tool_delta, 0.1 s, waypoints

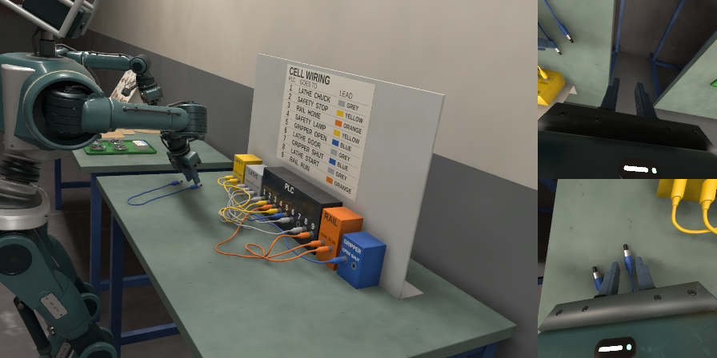R -205 534 1639, 32 87 38, 78 -1 -62, 28. L -379 377 1828, 28 95 15, -47 0 88, 28. Base. Camera 572, 3 29 96, 99 -11 0

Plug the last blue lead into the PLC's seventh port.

R495500524500501500500 L500499500499500499500 B500500500
